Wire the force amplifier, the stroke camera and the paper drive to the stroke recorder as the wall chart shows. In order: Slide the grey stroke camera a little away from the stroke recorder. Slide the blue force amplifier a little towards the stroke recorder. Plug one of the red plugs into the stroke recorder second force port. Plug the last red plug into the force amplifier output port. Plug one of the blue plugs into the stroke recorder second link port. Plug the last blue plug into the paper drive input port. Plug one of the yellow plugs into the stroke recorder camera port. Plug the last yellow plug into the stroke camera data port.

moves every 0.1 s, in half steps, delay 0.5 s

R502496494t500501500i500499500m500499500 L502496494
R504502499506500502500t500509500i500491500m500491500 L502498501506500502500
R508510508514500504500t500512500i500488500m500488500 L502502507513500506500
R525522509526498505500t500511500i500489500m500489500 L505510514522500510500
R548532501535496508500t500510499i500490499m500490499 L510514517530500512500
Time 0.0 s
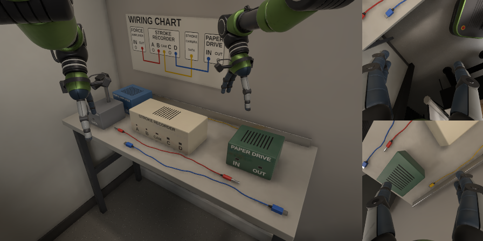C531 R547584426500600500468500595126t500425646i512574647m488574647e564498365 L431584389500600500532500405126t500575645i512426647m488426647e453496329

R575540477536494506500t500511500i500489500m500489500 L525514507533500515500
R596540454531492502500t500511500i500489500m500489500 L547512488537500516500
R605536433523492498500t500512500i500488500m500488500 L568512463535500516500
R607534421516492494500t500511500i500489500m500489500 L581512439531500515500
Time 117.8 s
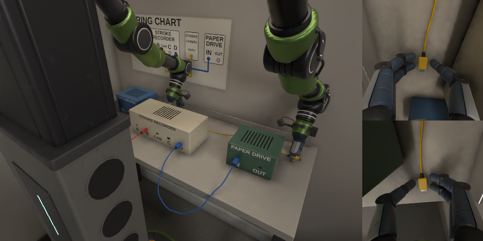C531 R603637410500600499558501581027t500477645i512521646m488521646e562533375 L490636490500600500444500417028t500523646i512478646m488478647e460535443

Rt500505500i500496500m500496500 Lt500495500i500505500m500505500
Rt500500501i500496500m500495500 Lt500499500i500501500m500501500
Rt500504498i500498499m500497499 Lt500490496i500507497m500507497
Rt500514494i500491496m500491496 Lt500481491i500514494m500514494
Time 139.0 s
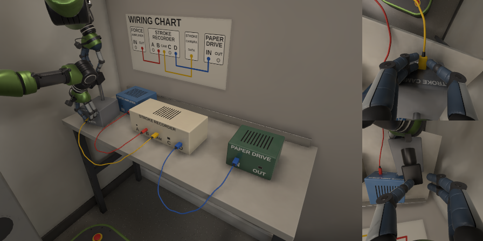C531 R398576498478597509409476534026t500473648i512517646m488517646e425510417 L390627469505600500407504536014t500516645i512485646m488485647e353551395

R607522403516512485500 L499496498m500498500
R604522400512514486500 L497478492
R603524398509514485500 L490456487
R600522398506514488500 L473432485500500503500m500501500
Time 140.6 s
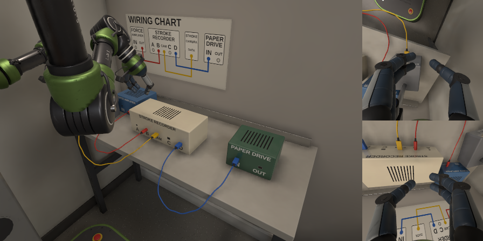C531 R463582443504592538411486544028t500477646i512522646m488522647e452552346 L372599467501600500407501536027t500523645i512478646m488478646e351548383

hold
L500498497
hold
R499498496
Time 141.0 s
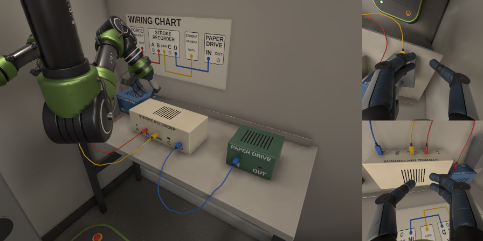C531 R468583436505593536412487545028t500477646i512522646m488522647e452552341 L367594467500600500407500536027t500523645i512478646m488478646e352548381

hold
hold
hold
hold
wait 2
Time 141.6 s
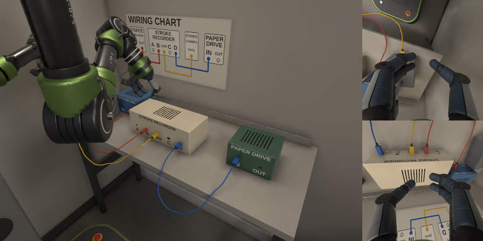C531 R468583436505593536412487546028t500477646i512522646m488522647e452552341 L367594467500600500407500536027t500523645i512478646m488478646e352548381

hold
hold
hold
hold
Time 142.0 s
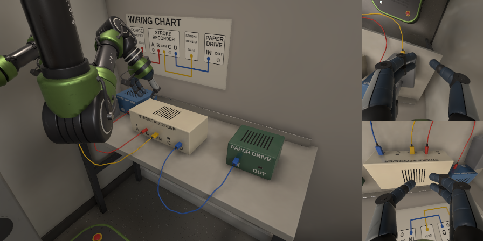C531 R468583436505593536412487546028t500477646i512522646m488522647e452552341 L367594467500600500407500536027t500523645i512478646m488478646e352548381

hold
hold
hold
hold
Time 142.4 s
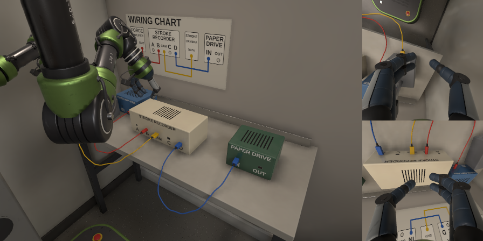C531 R468583436505593536412487546028t500477646i512522646m488522647e452552341 L367594467500600500407500536027t500523645i512478646m488478646e352548381

done
